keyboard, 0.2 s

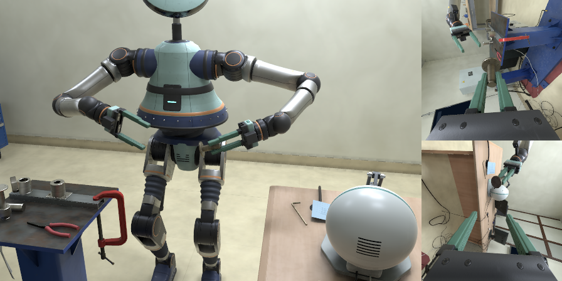R -211 423 1151, 84 30 -45, 28 -95 -11, 68. L 6 455 1135, -94 27 -23, 27 96 4, 19. Camera 1406, 0 36 93, 100 0 0

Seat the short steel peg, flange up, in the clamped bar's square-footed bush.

R> d7 r4 s2 k2 e1 l6 L> a44 r16 s4 k1 e2 j7 x19
